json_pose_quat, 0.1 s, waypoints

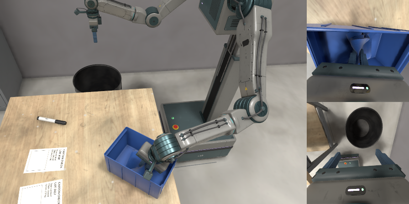R 723 -240 902, 0 0 -100, 0 -100 0, 110. L 550 635 855, 28 -23 -93, 73 -59 36, 10. Camera 647 1049 1660, -17 -67 -73, -98 17 8
{"right": {"position": [0.723, -0.240, 0.902], "rotation": [0.001, 1.000, 0.000, -0.001], "gripper": 0.110}, "left": {"position": [0.550, 0.635, 0.855], "rotation": [0.166, 0.887, 0.424, 0.077], "gripper": 0.010}}

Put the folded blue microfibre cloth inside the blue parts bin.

{"right": {"position": [0.724, -0.240, 0.902]}, "left": {"position": [0.534, 0.647, 0.840], "rotation": [0.158, 0.890, 0.420, 0.075], "gripper": 0.006}}
